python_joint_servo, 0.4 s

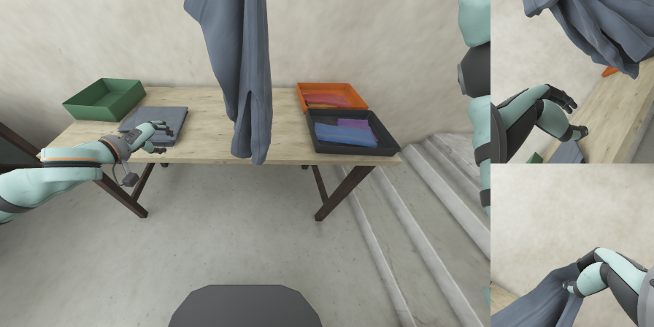R joints 116 41 -38 87 76 -96 99, 566 6 1400, 58 45 -68, 78 -6 62, 3, tips 12 32 103, 17 46 104, 4 48 104. L joints 29 79 -19 132 44 -45 64, 515 226 1001, 53 -23 -82, -75 34 -57, 35, tips 12 -15 104, 18 -63 105, 3 -63 106. Torso joints 201. Base. Head 0 40. Camera 168 1 1320, 64 0 -77, 0 -100 0
right.servo_j([2.029, 0.718, -0.666, 1.520, 1.319, -1.677, 1.720])
right.gripper.move(0.003)
right.move_thumb(0.012, 0.032, 0.103)
right.move_index(0.017, 0.046, 0.104)
right.move_middle(0.004, 0.048, 0.104)
left.servo_j([0.511, 1.374, -0.324, 2.309, 0.763, -0.778, 1.124])
left.gripper.move(0.035)
left.move_thumb(0.012, -0.015, 0.104)
left.move_index(0.018, -0.063, 0.105)
left.move_middle(0.003, -0.063, 0.106)
torso.move(0.201)
base.move(0.000, 0.000, 0.000)
head.move(0.000, 0.699)

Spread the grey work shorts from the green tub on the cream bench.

right.servo_j([2.032, 0.718, -0.666, 1.520, 1.320, -1.679, 1.721])
right.gripper.move(0.000)
right.move_thumb(0.014, 0.045, 0.098)
right.move_index(0.017, 0.038, 0.102)
right.move_middle(0.004, 0.045, 0.103)
left.servo_j([0.508, 1.375, -0.321, 2.311, 0.762, -0.776, 1.125])
left.move_thumb(0.013, -0.015, 0.104)
head.move(0.000, 0.694)
